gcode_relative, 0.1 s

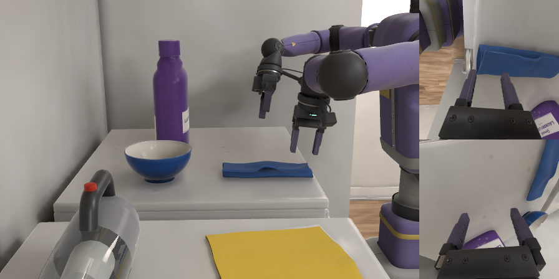R 347 -227 96, 17 45 -88, -4 89 45, 68. L 283 23 64, 13 -5 -99, 99 3 13, 40. Camera 488 1072 381, 1 -96 -27, -100 0 -2

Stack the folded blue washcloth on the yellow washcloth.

T2 G91 G1 X-1.0 Y-0.9 Z-1.2 A0.7 B0.0 C-1.0 S39.6
